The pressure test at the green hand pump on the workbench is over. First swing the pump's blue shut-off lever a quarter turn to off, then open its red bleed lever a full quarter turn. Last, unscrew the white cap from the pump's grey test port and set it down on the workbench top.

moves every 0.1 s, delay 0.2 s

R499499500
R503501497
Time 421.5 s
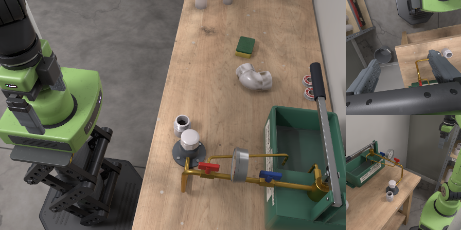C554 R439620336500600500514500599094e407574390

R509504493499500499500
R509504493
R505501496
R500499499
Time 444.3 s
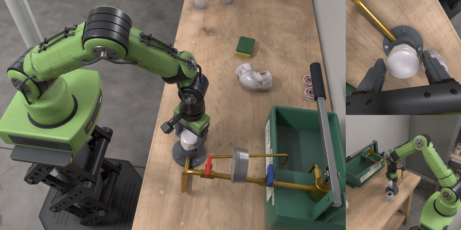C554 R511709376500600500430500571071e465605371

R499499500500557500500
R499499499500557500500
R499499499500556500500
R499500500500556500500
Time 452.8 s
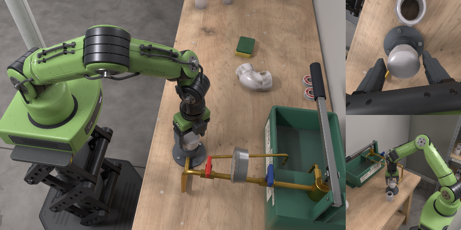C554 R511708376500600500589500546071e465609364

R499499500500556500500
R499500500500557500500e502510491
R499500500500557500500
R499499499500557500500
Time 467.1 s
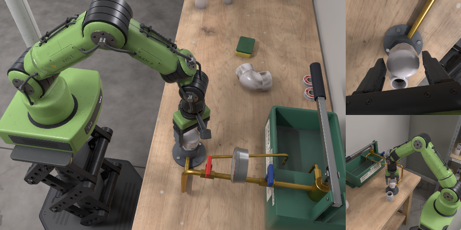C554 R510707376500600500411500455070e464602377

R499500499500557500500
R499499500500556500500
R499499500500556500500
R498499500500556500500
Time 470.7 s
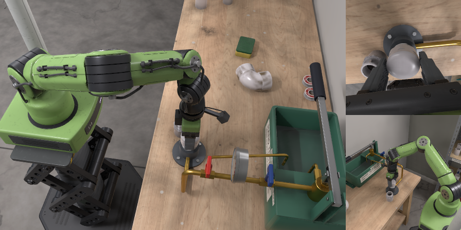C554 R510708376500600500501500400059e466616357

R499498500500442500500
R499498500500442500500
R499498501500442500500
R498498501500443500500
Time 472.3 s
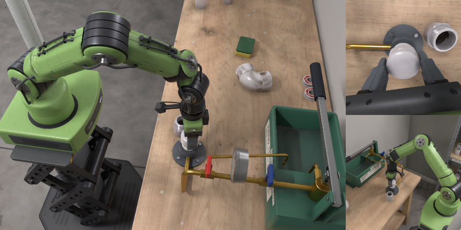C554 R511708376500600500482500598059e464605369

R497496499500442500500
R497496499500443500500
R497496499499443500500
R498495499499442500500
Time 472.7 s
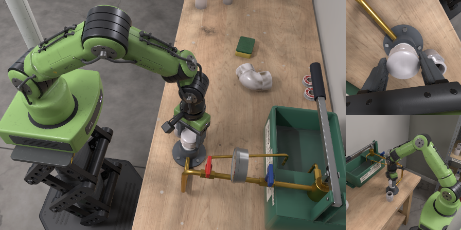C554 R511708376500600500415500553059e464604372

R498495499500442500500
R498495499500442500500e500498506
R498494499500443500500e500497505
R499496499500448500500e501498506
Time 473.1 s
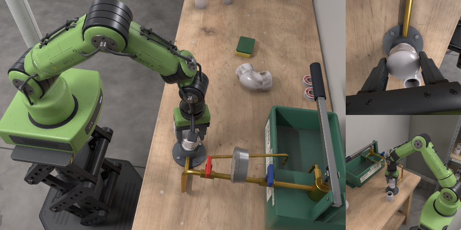C554 R511708376500600500404500473059e464603376

R500499499500467500500e501500504
hold
R499499500
hold
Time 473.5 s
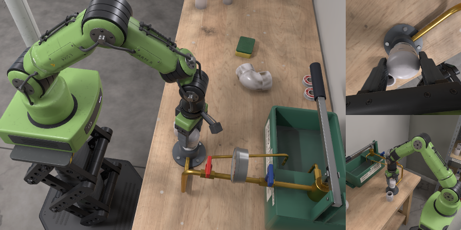C554 R511706376500600500444500417059e464602378

hold
hold
R499492500
R501485502
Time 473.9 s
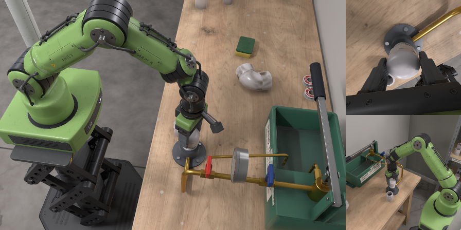C554 R511706376499600500445500417059e464602378

R511480512
R522482523
R530495531
R533510534
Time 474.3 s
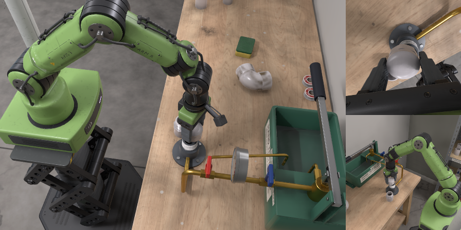C554 R514700379500600500445500417059e463600380

R531524532
R526533527
R517540519
R510543511
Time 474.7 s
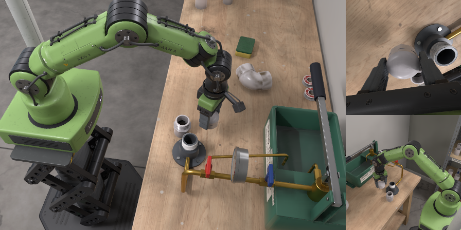C554 R527707393499600500445499417059e472610388

R504537504
R501527500
R499515498
R499508498500500499500
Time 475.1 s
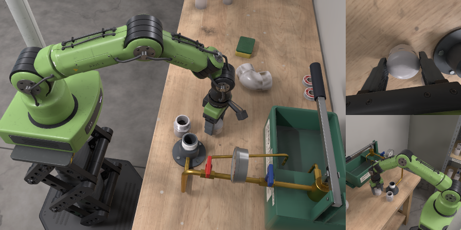C554 R532723398499600500445499417059e480624393

hold
hold
R498500499
hold
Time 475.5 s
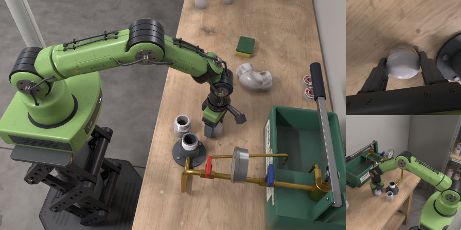C554 R532726397500600500445500417059e481627392

R498500499500500500515
R498500499500500500514
hold
hold
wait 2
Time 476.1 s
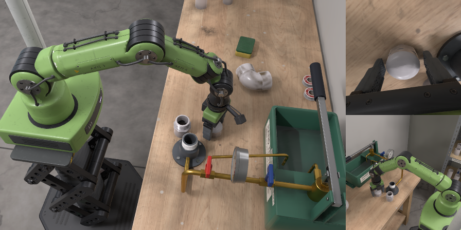C554 R532727397500600500445500417073e481627392

R499495499
R499490499
R499480499
R499469499
R499460499
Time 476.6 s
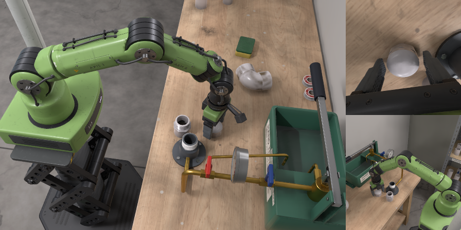C554 R532724397500600500445500417073e481626392

R499456500
R499456500
R499458500
R499465499
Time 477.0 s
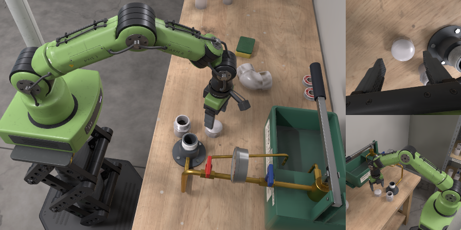C554 R532708397500600500445500417073e476617393

R499474499
R499485499
hold
hold
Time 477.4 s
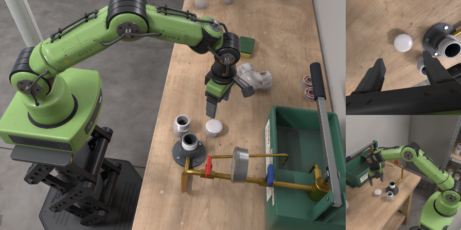C554 R532695397500600500445500417073e472610394

hold
hold
hold
hold
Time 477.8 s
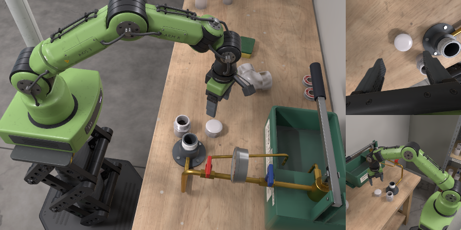C554 R532694397500600500445500417073e472610394

hold
hold
hold
hold
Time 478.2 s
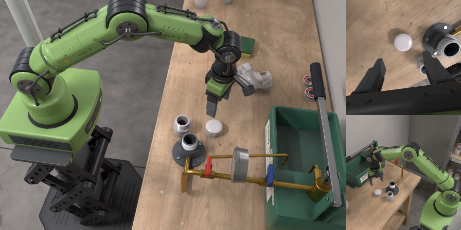C554 R532694397500600500445500417073e472610394

done
